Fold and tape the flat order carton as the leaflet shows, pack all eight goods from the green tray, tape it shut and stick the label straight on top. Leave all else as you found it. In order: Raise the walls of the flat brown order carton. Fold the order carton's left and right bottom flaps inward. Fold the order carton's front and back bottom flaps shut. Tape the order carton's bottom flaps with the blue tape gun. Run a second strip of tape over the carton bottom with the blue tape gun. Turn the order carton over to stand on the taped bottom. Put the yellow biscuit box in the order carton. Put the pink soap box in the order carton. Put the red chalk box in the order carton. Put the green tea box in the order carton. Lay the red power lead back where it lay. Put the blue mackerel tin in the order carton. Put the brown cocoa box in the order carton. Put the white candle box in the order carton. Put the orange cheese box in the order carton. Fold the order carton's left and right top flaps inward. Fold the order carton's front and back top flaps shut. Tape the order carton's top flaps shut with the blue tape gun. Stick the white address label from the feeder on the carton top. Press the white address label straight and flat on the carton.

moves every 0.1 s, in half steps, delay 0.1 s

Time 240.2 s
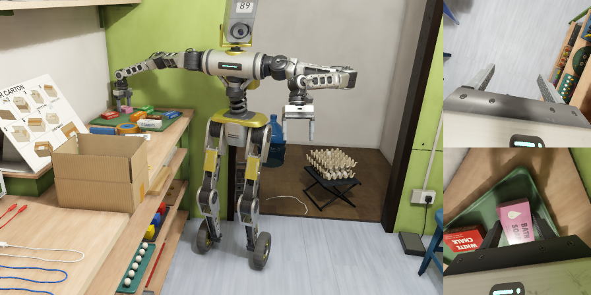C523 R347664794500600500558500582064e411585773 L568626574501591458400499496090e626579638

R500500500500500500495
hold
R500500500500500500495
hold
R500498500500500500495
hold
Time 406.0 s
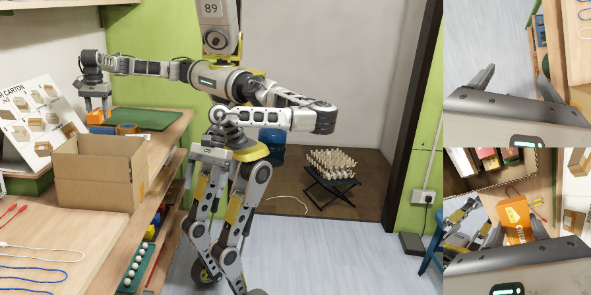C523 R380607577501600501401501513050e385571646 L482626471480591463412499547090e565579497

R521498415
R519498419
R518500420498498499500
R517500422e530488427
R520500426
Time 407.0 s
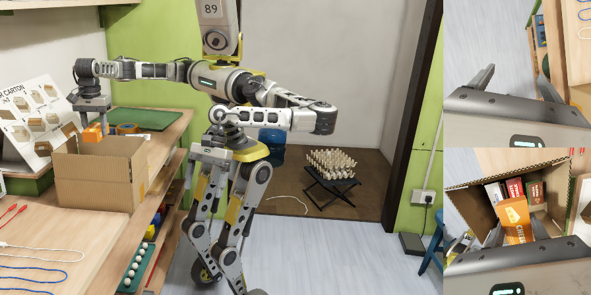C523 R390608534501600501401501510050e401567604 L482626471480591463412499547090e565580497

hold
hold
hold
R501516498
R498534499
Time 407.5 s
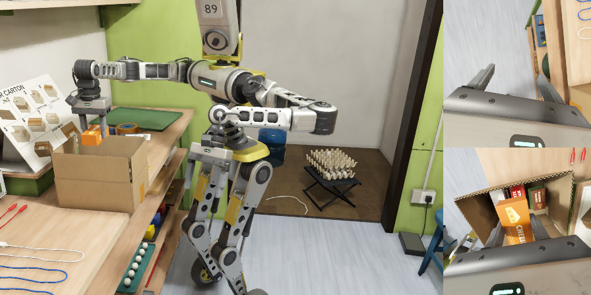C523 R391608530500600500401500510050e405567600 L482626471480591463412499547090e565580497

R497556501
R498574499e492534507
R496588495
R494592494500498500500
R495590497
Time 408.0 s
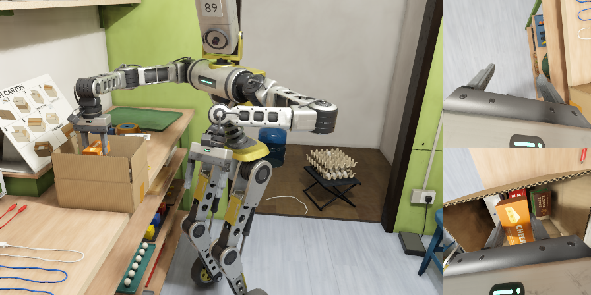C523 R391625529500600500401500510050e404575600 L482626471480591463412499547090e565579497

R497578498
R498560499
R500542500
R500522500
hold
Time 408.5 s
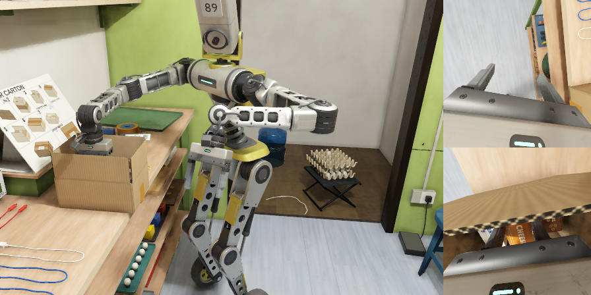C523 R390645529500600500400500509050e405586599 L482626471480591463412499547090e565579497

hold
hold
R500500500
R499506502
R501510503
R499510502500502500500
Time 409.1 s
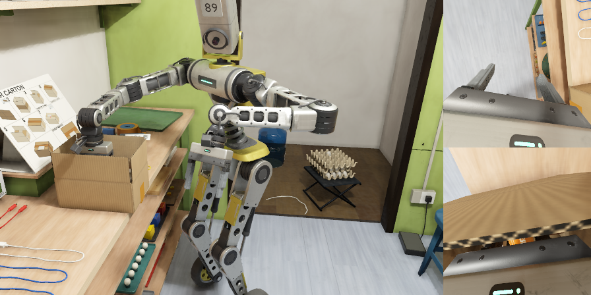C523 R390647529500600500400500509050e405587599 L482626471480591463412499547090e565579497

R499510502
R499510502
R499510502
R500498500
R500498500
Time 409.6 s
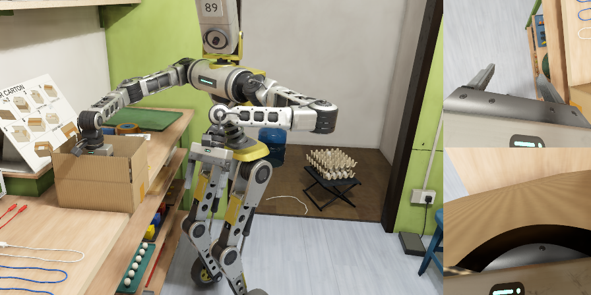C523 R390649529500600500401500510050e406588599 L482626471480591463412499547090e565579497

hold
hold
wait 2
R500500500500500500514
R500500500500500500512
hold
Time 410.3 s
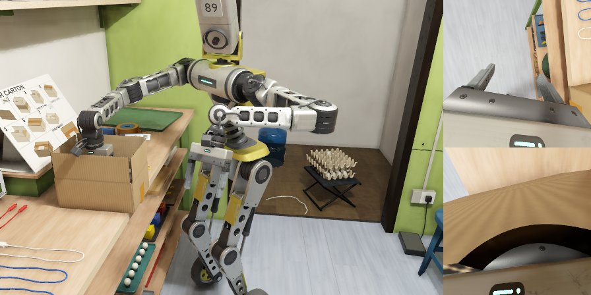C523 R390648529500600500401500510064e406588599 L482626471480591463412499547090e565579497

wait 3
R500498500
R500474500
R500446500
R502422501
R502408501
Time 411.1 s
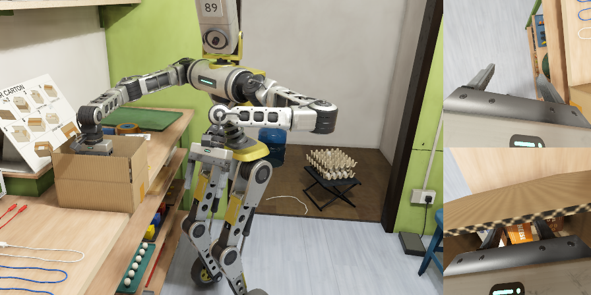C523 R390643529500600500401500510062e405585600 L482626471480591463412499547090e565579497

R499400502
R498400503
R495412504
R495432504e505456496
R498460503
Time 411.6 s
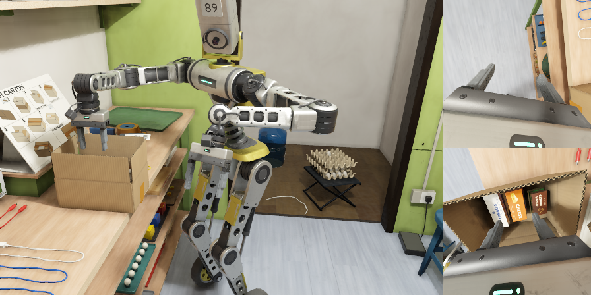C523 R389615530500600500401500510062e404570600 L482626471480591463412499547090e565579497

hold
hold
hold
B500500499
B500500490
B500500474
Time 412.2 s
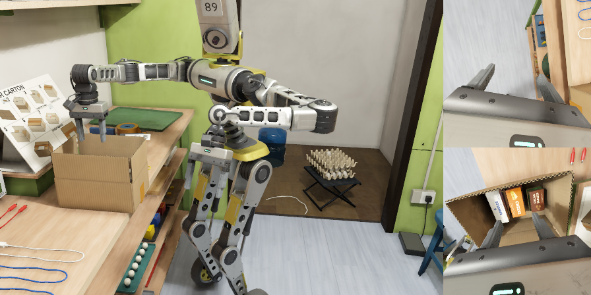C523 R389612530500600500401500510062e404569600 L482626471480591463412499547090e565578497

R497500501 L497500501 B500500458
R496500502 B500500453
B500500459
B500500475
hold
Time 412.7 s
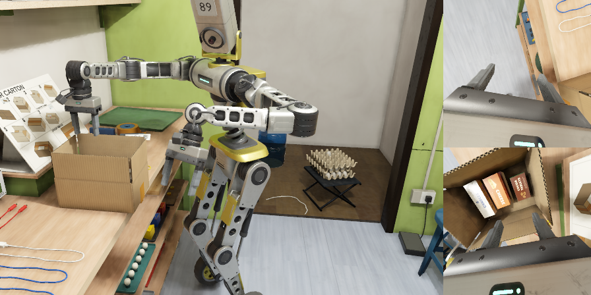C523 R378612547500600500403500524062e403569614 L462626476475591467419499558090e548579490

R502500497 L503500499
hold
R500500500
hold
hold
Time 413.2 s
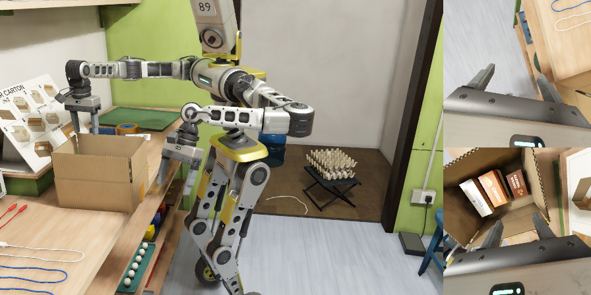C523 R378612549500600500403500525062e403569615 L461626476474591467420499560090e547578489

hold
R496500500500498500540 L499498509500508500470
R492500498500494500540 L498496520500516500500
R488500497500490500540 L496494528499522502500
R486500496500490500513 L494494531499526502500
R486500496500490500500 L491494536499530502500
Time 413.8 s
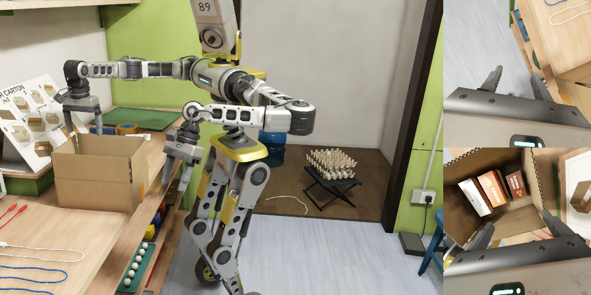C523 R376612548501600500402500520110e405569613 L460625480470590470428499569060e549576490

R485502498499490502500 L486494540499532502500
R486502496499490502500 L480494546499532502500
R486502496500490500500 L477494552499534502500
R490502497 L475494555499536502500
R494504499500496500500 L471496559499536502500
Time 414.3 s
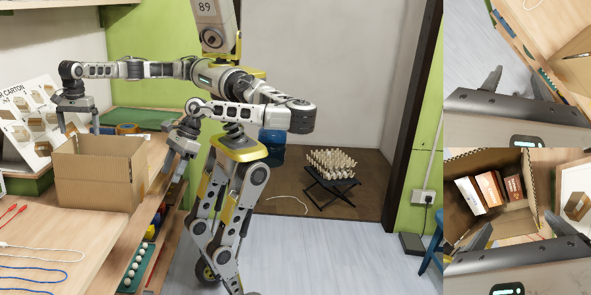C523 R372612547500600500401500511110e408568609 L456624493461590480453499588060e547578489

R496508500 L467498562499534502500
R498512499 L466500563499532502500
R501516498 L461502563499532502500
R500520500 L456502565499530502500
R500524500 L454502564500528500500
